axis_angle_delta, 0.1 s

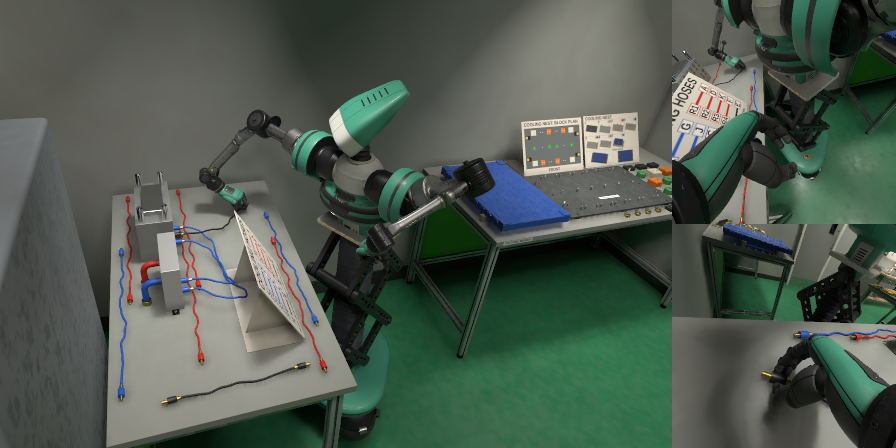R 84 -582 867, -33 -7 -94, -43 90 8, 14, tips 15 31 125, 24 58 126, 7 60 125, -10 42 56, -22 42 51. L 254 291 1143, -35 20 -92, 32 94 9, 29, tips 15 -25 124, 24 -69 125, 7 -68 125, -10 -40 66, -21 -39 60. Base. Camera 1307 917 2093, -65 -51 -56, -65 76 8

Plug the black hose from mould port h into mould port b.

right position: 0.0 0.0 0.9; gripper: 0.0; thumb: 0.1 1.4 -0.4; index: -0.1 -0.8 -0.2; middle: 0.0 -0.6 -0.2; ring: 0.0 0.2 -0.1; little: 0.0 0.0 0.0
left position: 0.0 0.0 0.0; gripper: 2.9; thumb: 0.0 0.0 0.0; index: 0.0 0.0 0.0; middle: 0.0 -0.1 0.0; ring: 0.0 0.0 0.0; little: 0.0 -0.1 -0.1
base: 0.0 0.0 0.0
